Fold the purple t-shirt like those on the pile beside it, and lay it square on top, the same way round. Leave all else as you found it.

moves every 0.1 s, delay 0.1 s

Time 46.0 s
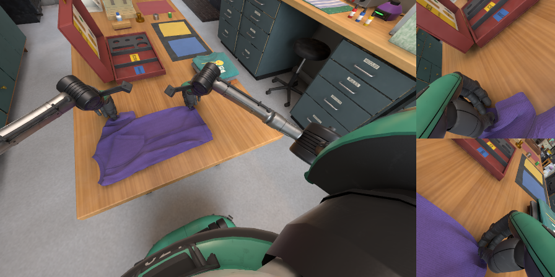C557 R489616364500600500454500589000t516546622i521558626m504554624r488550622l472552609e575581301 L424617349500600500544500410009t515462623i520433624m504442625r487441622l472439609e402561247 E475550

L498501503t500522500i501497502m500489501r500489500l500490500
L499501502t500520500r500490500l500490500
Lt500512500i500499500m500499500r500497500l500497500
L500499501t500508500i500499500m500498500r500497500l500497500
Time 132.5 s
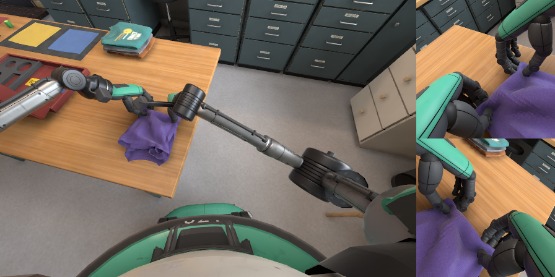C562 R472613329476597494481501598009t517541621i521563624m504565624r488564622l472566609e566589275 L450615335519597484439499421003t517455618i520437623m504435623r488431622l473430609e386558251 E496554

R501504496m500498500r500497500l500498500 L498501498t501488496i500513497m500505500r500506500l500505500
Rt499503499i499495498m500496499r500497500l500498500 L498501498m500505500r500505500l500504500
R501504497l500498500 Lt500491497i500512497r500504500l500504500
R501504496500500499500t500509497i499492498m500495499r500498500 L498501499t500491497m501506499r500503500l500504500
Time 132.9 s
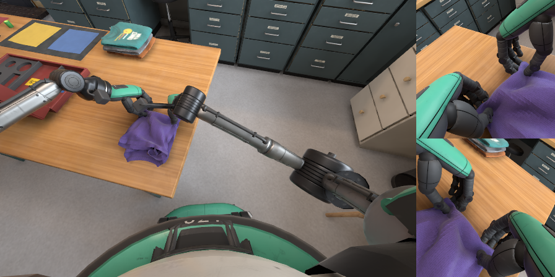C562 R472613328475597495481500598008t517540621i521562625m504564625r488561622l472563609e567589275 L449615335519597484439499421002t517455619i521437624m504437624r488438622l472436609e386558250 E496554

Rt500511496i500491498m500495499 L498501498501500500500t500493498r500503500
R501503497t502521490i500484495m501493498 L498501498t500489495i499514496m500507498l500502500
R501503497t502523489i500483494m501492497r500498500l500499500 L498501498t500489495r500502500l500502500
R501503497t503527485i499480492m501490496r500498500l500498500 Lt501480490i499518493m500509496
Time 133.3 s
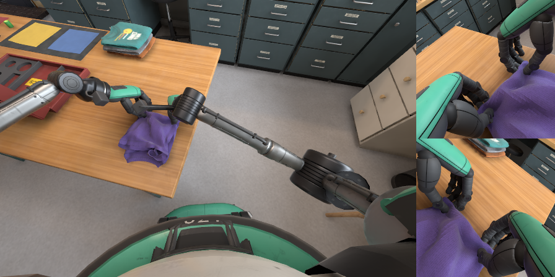C562 R472613328476597495481500598003t517543621i521561625m504561625r488559621l472561609e567589275 L449615334519597485439500421002t518455620i521438625m504439625r487442622l472440609e385558249 E496554

R501503497i498479492m500489496r500497500l500497500 L498501498i499519493r500502500
R500503497t503528483i498477490m500488495 Lt502474485i499523491m501511496
R500503496t503528483m500487495r500498500l500498500 L498501498t503472483i498524490m501512495l500501500
R501503496t503529483i499475490r500498500 L498501498t503472483i497525490r500501500
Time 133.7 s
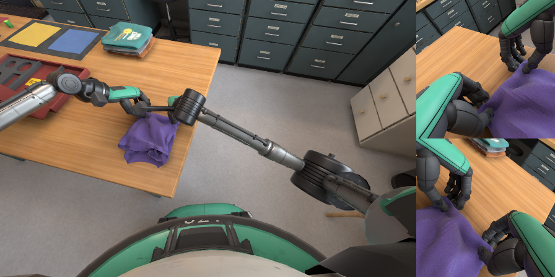C562 R472613327476597496481500598001t518546620i521562625m504561625r488557621l472558609e567590274 L448615333519597485439500421001t518455620i523438625m504439625r487444622l472442609e385557249 E496554

R501503497m501487495l500498500 L498501498t502471482i497525489m501513494r500502500l500502500
R501503497t502529482i498474489r500498500 L498501498
R502503497i505473489m501487495r500498500l501498500 L497501498t503471482i499526489
R502503497t503528482 L497501498
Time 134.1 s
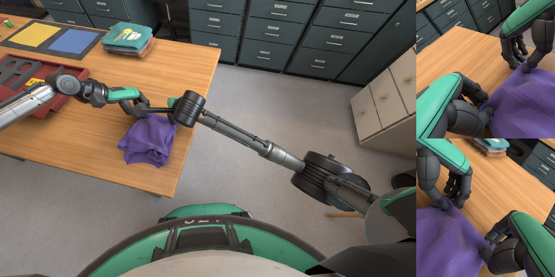C562 R472613326476597495481500598000t518547620i516562626m503559625r488555621l472556609e567590274 L448615333519597485439500421000t518454620i520438626m505440625r487445622l472444609e384557248 E496554

R502503496i501472488m501487494 L497501498r500501500
Rt502529482r500499500l500499500 Lt502470482l500501500
R501503498 L498501499i496526489
Lm499514494r500501500
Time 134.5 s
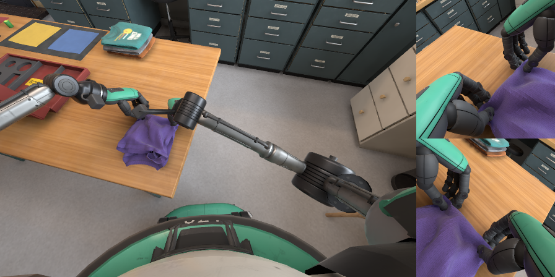C562 R473613325476597496481500598000t520547620i520562626m504558625r488553621l473555609e568590273 L447615332519597485439500421000t519454620i524438626m505440625r487446622l472444609e384556247 E496554

Li496527488
Lm500514494
Lt502470481i496528488r500501500l500501500
hold
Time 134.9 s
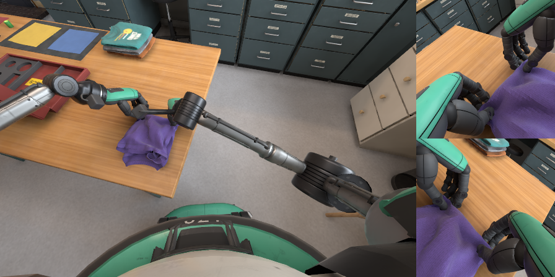C562 R473613325476597495481500598000t520547620i520562626m504558625r488553621l473554609e568590273 L447615332519597485439500421000t519454621i521437626m503442625r487447622l472445609e384556247 E496554

hold
Lt502469481m501513494
hold
L499500500r500501500
R501501499 L499499500i496529488m501514494l500501500
R501498499500500499500 L498497499t502469480
R500495499 L498493498501500500500t502468480i496529487r500501499
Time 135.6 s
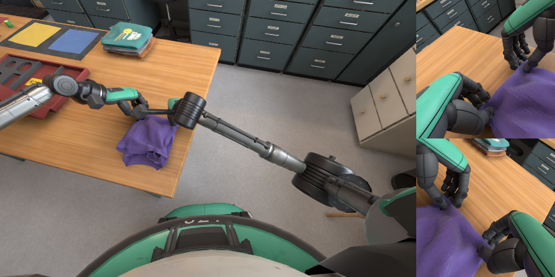C562 R473613324476597495481500598000t520547620i520562626m504558625r488553621l473554609e568590273 L447615332519597485439500421000t519454621i523438627m503442626r487448622l472446609e384556247 E496554

R500491499 L498490498i496529487r500502499l501501500
R501488500501501500500 L499488498m502514493
R501486500e500496506 L499486499t502467479
R501486500 L498485499501500500500i498530486l500501500
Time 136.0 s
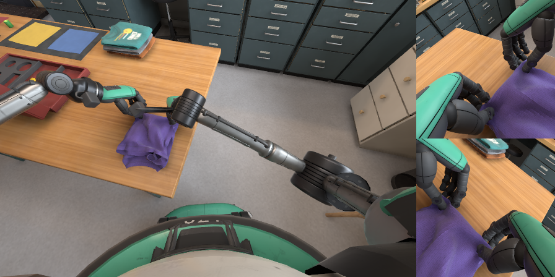C562 R473609324476597496481499598000t521548620i520563626m504558625r488553621l473554609e567590274 L447611331519597486439501421000t519454621i522438627m503443626r487449621l473447609e383554246 E496554

R501486500 L498485499
R500486500 L499485499
R500486500501499499500 L498485500501499500500
R501486500 L498486500
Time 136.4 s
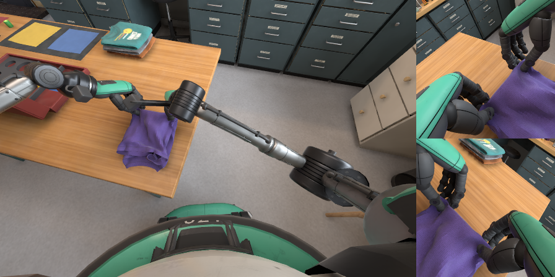C562 R473603324476597497482499598000t521548620i521563626m504558625r488553621l473554609e566588276 L447605330519597487439501421000t519454621i521438627m503443626r487450621l473448609e381552245 E496554

R501486500 L499486499
R501486500501500500500 L499485499500499500500
R500485500 L498484500501499500500
R500484501 L498484501501499500500
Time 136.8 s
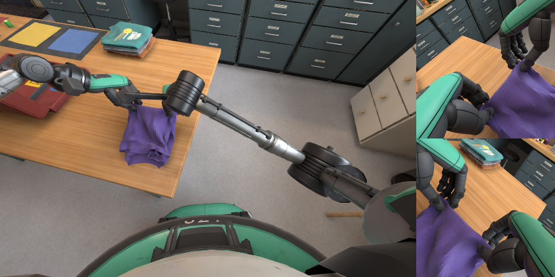C562 R473598324477597498481498598000t521548620i521563626m504558625r488553621l473554609e565587278 L446599329520597487440502420000t519454621i521438627m503443626r487450621l473448609e380549244 E496554

R500484501500499500500 L498483500
R501484500 L499483500501499500500
R501483500501499499500e499492510 L499483500
R501483501e503486516 L498483500
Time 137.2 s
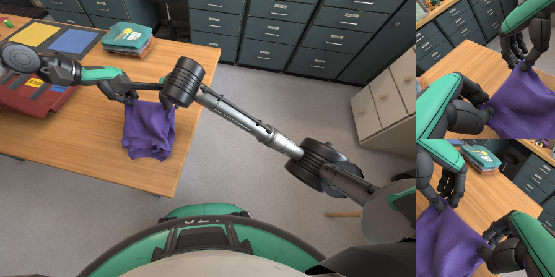C562 R473591324477597498480497598000t521548620i521563626m504558625r488553621l473554609e563586280 L446593329520597489441503419000t519454621i521438627m503443626r487450621l473448609e380547243 E496554

R501483501e503486515 L498483500501499499500
R501484501500500500500e502488512 L498484500
R500484501e503486514 L498484500
R501484501501499500500e503486513 L499483501501499500500
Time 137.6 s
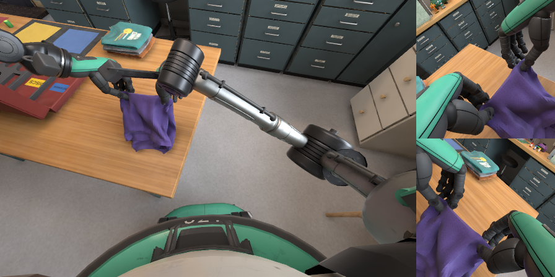C562 R473584324477597499479496598000t521548620i521563626m504558625r488553621l473554609e564580286 L446586329521597490442505419000t519454621i521438627m503443626r487450621l473448609e379545242 E496554

R501484501e500490509 L499483501
R501484501501499500500 L498484501501498500500
R500484502501498500500 L498484501501497500500
R501484503501497499500e500490508 L499484502
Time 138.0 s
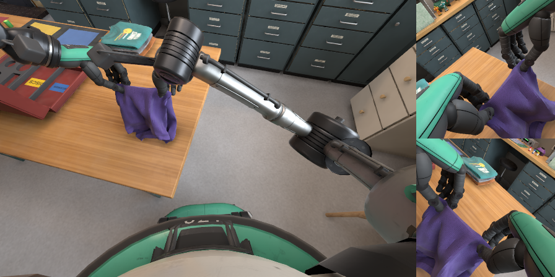C562 R473578325477597500477495597000t521548620i521563626m504558625r488553621l473554609e564576290 L445580329521597492443506418000t519454621i521438627m503443626r487450621l473448609e378543242 E496554

R501484505501498500500e504484512 L499484503501498500500
R502485507501498500500e505483512 L499484504501497500500
R502484507501498500500e502487509 L499484504502497500500
R502484507501498500500 L500484505502498500500
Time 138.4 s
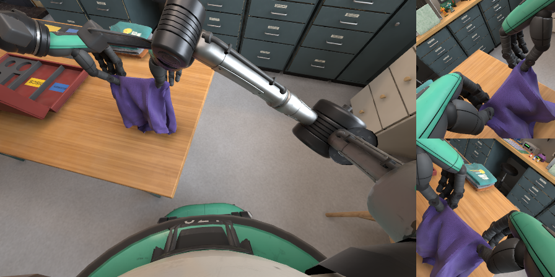C562 R473572326478597501473493596000t521548620i521563626m504558625r488553621l473554609e565570294 L445573331522597494446506416000t518454621i521438627m503443626r487450621l473448609e378542243 E496554

R501485508501498500500 L499485505501498500500e500496504
R501486508501498500500 L499486505501497500500
R502487508501498500500 L499487505501497500500
R502488508501498499500 L499487505502498500500
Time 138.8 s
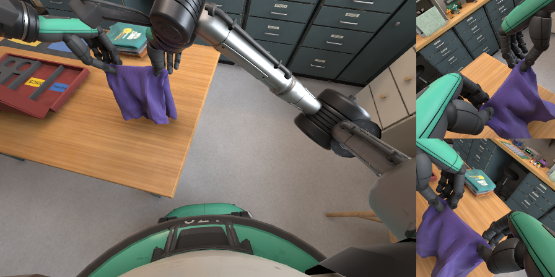C562 R473565330478597501470492595000t521548620i521563626m504558625r488553621l473554609e564566297 L445567333522597496449508414000t518454621i521438627m503443626r487450621l473448609e378541244 E496554

R501489508501498500500 L499488505502497500500
R501489508502497500500 L499489506501497500500
R502490510502497500500 L499489507501497500500
R502490511501497500500 L499489508501497500500
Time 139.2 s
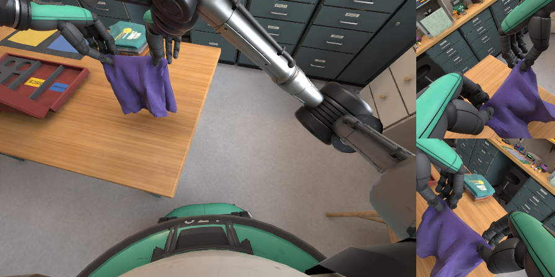C562 R473561333478598502467490594000t521548620i521563626m504558625r488553621l473554609e564564298 L445562335523597499452510413000t518454621i521438627m503443626r487450621l473448609e379541246 E496554

R502490512501498500500r500499500 L499490508501497500500
R501490512501498500500 L499490509501497501500
R501490512501497500500 L499491509502496501500
R502491512501497500500 L499492508
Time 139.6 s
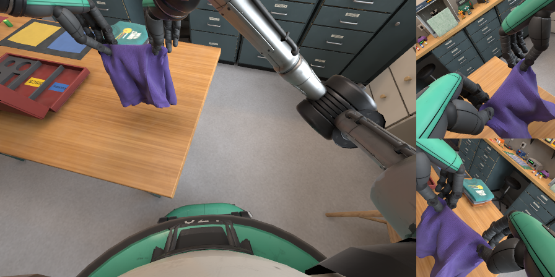C562 R473557338478598503463489592000t521548620i521563626m504558625r488552621l473554609e563561300 L445558339522597501455511411000t518454621i521438627m503443626r487450621l473448609e380541250 E496554

R502493510501498500500 L499492508501497500500
R502493509501498500500 L499493507501497500500
R502495508 L499495505
R501496505501499500500 L499496504
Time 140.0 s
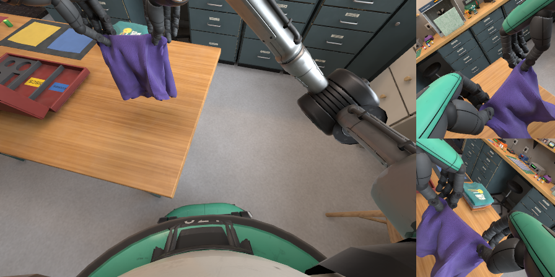C562 R473554342478598503459488590000t521548620i521563626m504558625r488552621l473554609e563559301 L445556342522597503459512409000t518454621i521438627m503443626r487450621l473448609e381542252 E496554

R501498503 L499497502500499500500
hold
hold
R502499500
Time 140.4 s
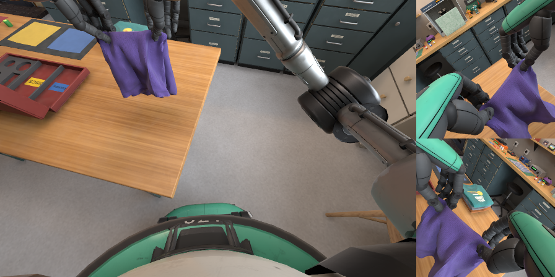C562 R473553344478598503458487590000t521548620i521563626m504558625r488552621l473554609e563558301 L446555343523597503460512409000t518454621i521438627m503443626r487450621l473448609e382542253 E496554

hold
hold
hold
hold
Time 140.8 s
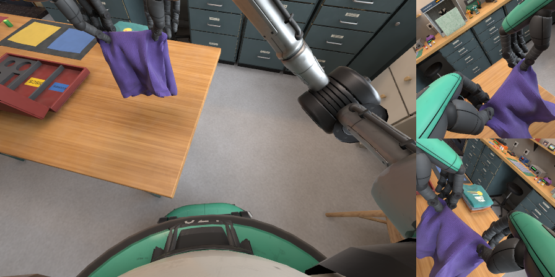C562 R473553344478597504458487590000t521548620i521563626m504558625r488552621l473554609e563558301 L446555343523597504460512409000t518454621i521438627m503443626r487450621l473448609e382542253 E496554

hold
hold
Rt500529482
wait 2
Ri499471487m501487494l500499500 B501497502
B504493507
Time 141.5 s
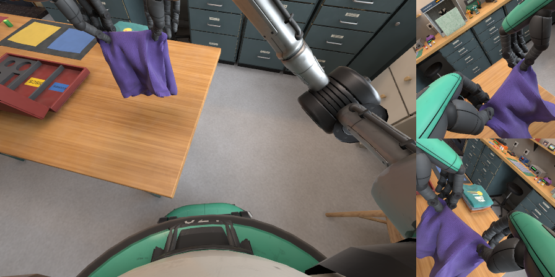C562 R473553344478597504458487590000t521548620i521563626m504558625r488552621l473554609e563558301 L446555343523597504460512409000t518454621i521438627m503443626r487450621l473448609e382542253 E496554

B507488512
Rt500529481i499470487 B509483517
B512478522
B515473527
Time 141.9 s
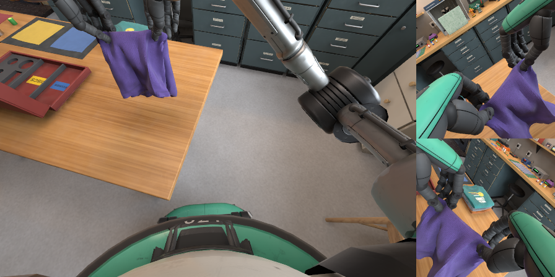C562 R473553344478598504458487590000t521548620i521563626m504557625r488552621l472553609e563558301 L446555343523597504460513409000t518454621i521438627m503443626r487450621l473448609e382542254 E496554

B517469531
B519465536
B522461540
Rr500499500 B525457544
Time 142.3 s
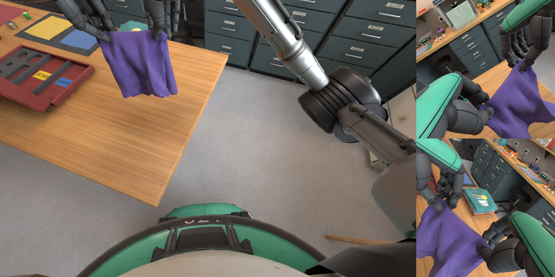C562 R473553344478598504458487590000t521548620i520563627m504557625r488552621l472553609e563558301 L446555343523597504460513409000t518454621i521438627m503443626r487450621l473448609e382542254 E496554

B527453548
B529450551
B531447554
B532444557
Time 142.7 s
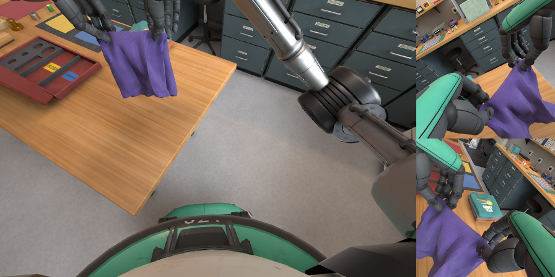C562 R473553344478598504458487590000t521548620i520563627m504557625r488551621l472553609e563558301 L446555343523597504460513409000t518454621i521438627m503443626r487450621l473448609e382542254 E496554

B533442559
B535441561
Rt500530481 B537439563
B537438564
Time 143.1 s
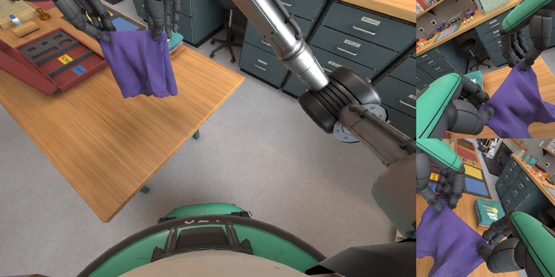C562 R473553344478597504458487590000t522548620i520563627m504556625r488551621l472553609e563558302 L446555343522597504460513409000t518454621i521438627m503443626r487450621l473448609e382542254 E496554

B537438564
Rl500499500 B537437565
Rm501488494 B537437565
B537437564
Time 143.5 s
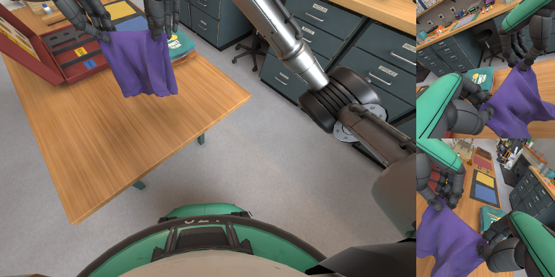C562 R473553344478597504458487590000t522548620i520563627m504556625r488551621l472553609e563558301 L446555343523597504460513409000t518454621i521438627m503443626r487450621l473448609e382542254 E496554

B537438564
B536439563
B535441561
B534443558
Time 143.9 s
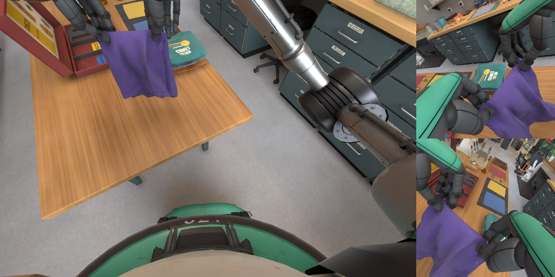C562 R473553344478597504458487590000t522549620i520563627m504556625r488551621l472553609e563558301 L445555343522597504460513409000t518454621i521438627m503443626r487450621l473448609e381542253 E496554

B532445556
B530448554
L498499500 B529451551
B527454547
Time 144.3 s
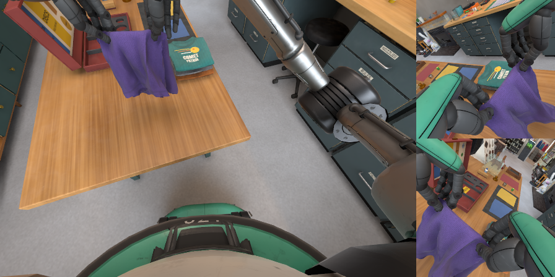C562 R473553344478597504458487590000t522549620i520563627m504556625r488551621l472552609e563558301 L445555343522597504460512409000t518454621i521438627m503443626r487450621l473448609e381542253 E496554

B524457543
Ri499469487 B521461539
B519466535
B517470531
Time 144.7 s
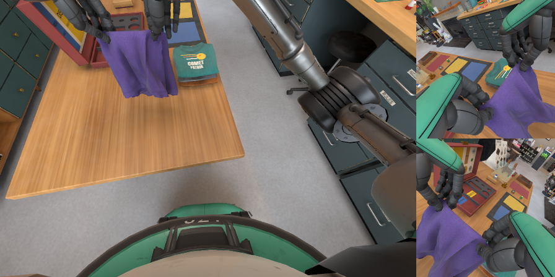C562 R473553344478597503458487590000t523549620i520563627m504556625r488551621l472552609e563558301 L445555343522597503460512409000t517454621i521438627m503443626r487450621l473448609e381542253 E496554

Rm501488494r500499500 B514474526
Rt499530480 B512479521
B509484516
B506488512
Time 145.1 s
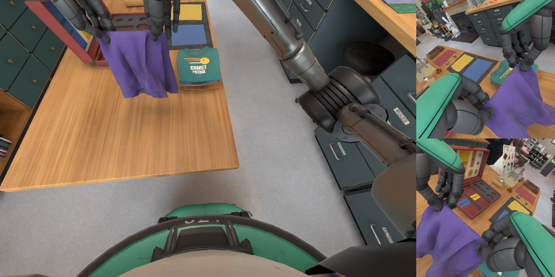C562 R473553344478597503458487590000t523548621i521562627m505555625r488550621l472552609e563558301 L445555343522597503460512409000t517454621i521438627m503443626r487450621l473448609e381542253 E496554

B503494507
Rl500499500
hold
hold
